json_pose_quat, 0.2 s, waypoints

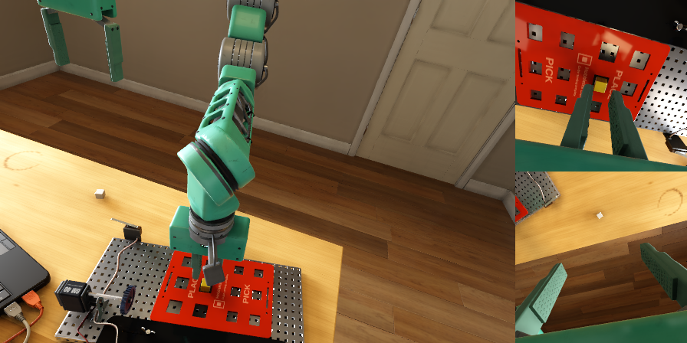R 326 53 296, 0 0 -100, 0 -100 0, 104. L 474 370 46, 0 0 -100, 22 -97 0, 22. Base. Camera 757 480 516, -78 -16 -60, -31 94 15
{"right": {"position": [0.326, 0.053, 0.296], "rotation": [0.000, -1.000, 0.000, 0.000], "gripper": 0.104}, "left": {"position": [0.474, 0.370, 0.046], "rotation": [0.001, 0.994, 0.112, 0.002], "gripper": 0.022}, "base": [0.000, 0.000, 0.000]}

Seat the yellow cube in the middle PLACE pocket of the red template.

{"left": {"position": [0.474, 0.370, 0.070], "gripper": 0.060}}
